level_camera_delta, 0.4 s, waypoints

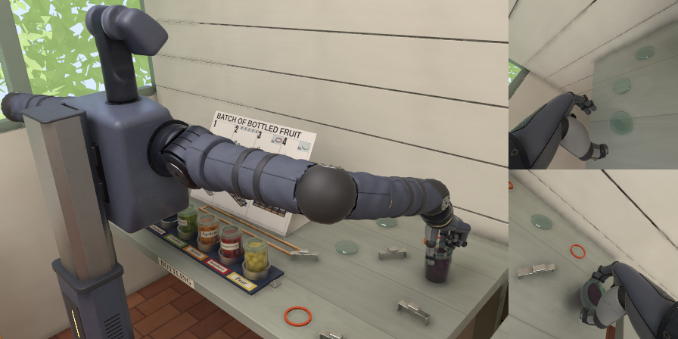R 392 633 914, 1 100 0, 72 -1 69, 51, tips 15 13 124, 24 78 125, 6 78 125, -10 40 60, -21 40 54. L -410 608 1596, 0 100 0, -36 0 -93, 67, tips 15 -6 124, 24 -87 125, 7 -87 125, -10 -40 66, -21 -39 60. Base. Camera 700, -2 40 92, 100 6 0

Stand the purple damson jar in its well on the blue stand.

R497449502500491500486t501522496i499489499m500489497r500501497l500500497 L500500500500500500501t500500500i500500500m500500500l500500500 B500500500
